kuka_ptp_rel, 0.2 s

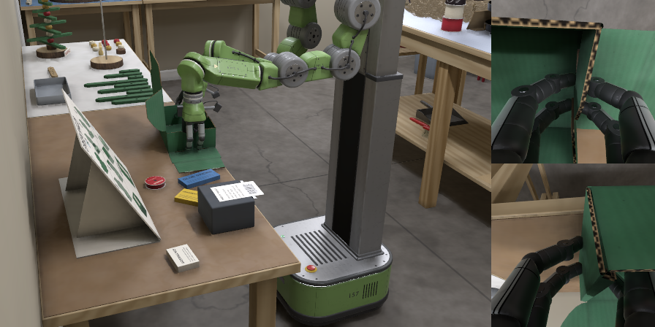R joints -17 -14 54 77 21 -104 -37, 581 -99 875, 53 -6 -85, 9 100 -1, 3, tips 19 7 143, 18 26 146, -18 25 144, -18 6 142. L joints -6 15 58 28 43 -124 -46, 609 137 856, 4 -1 -100, 9 100 -1, 0, tips 18 10 144, 18 -3 142, -18 -6 143, -18 7 143. Torso joints 672. Base. Camera 1093 1733 1574, -35 -84 -42, -92 38 1

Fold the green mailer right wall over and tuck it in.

R: PTP_REL {A1 0.35, A2 -0.54, A3 0.06, A4 0.49, A5 0.11, A6 0.14, A7 -0.36}
R: GRIP(0.0)
R: SET_index({index_x 0.0, index_y -0.8, index_z -1.0})
R: SET_ring({ring_x 0.0, ring_y 0.5, ring_z 0.9})
L: PTP_REL {A1 0.16, A2 -0.05, A3 0.76, A4 -0.16, A5 0.46, A6 -0.78, A7 0.32}
L: SET_thumb({thumb_x -0.4, thumb_y 13.7, thumb_z 5.9})
L: SET_index({index_x 0.0, index_y -17.5, index_z 10.2})
L: SET_middle({middle_x 0.0, middle_y -18.8, middle_z 10.9})
L: SET_ring({ring_x 0.0, ring_y 18.8, ring_z 10.4})
